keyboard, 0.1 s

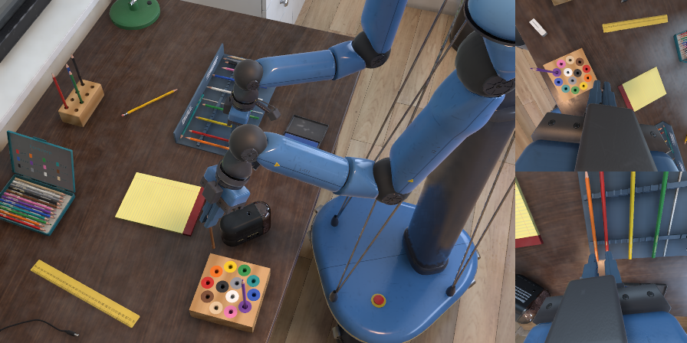R -85 1282 1034, -18 98 -2, 24 6 97, 17. L -130 1124 668, -41 88 -24, -62 -7 78, 6. Base. Camera 1357, -2 82 58, 100 2 0

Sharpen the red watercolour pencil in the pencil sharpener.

R> f2 w3 i1 e1 L> d4 f2 s3 k1 q1 x6
